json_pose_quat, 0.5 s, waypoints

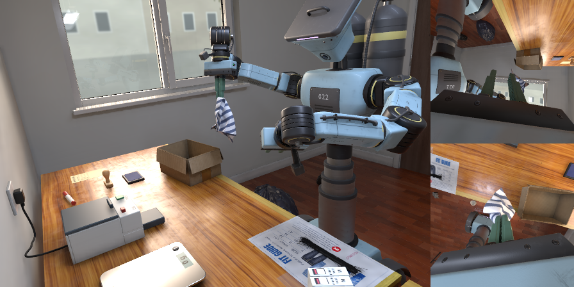R 492 -149 364, 16 8 -98, 49 -87 0, 2. L 519 166 239, -36 -77 -53, 87 -49 11, 27. Camera 1046 757 510, -47 -83 -30, -85 52 -9
{"right": {"position": [0.492, -0.149, 0.364], "rotation": [0.021, -0.963, -0.253, -0.088], "gripper": 0.002}, "left": {"position": [0.519, 0.166, 0.239], "rotation": [0.287, 0.768, 0.417, -0.392], "gripper": 0.027}}

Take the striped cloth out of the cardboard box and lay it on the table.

{"right": {"position": [0.471, -0.070, 0.362], "rotation": [0.034, -0.925, -0.369, -0.083], "gripper": 0.000}, "left": {"position": [0.524, 0.078, 0.270], "rotation": [0.365, 0.644, 0.454, -0.496], "gripper": 0.031}}
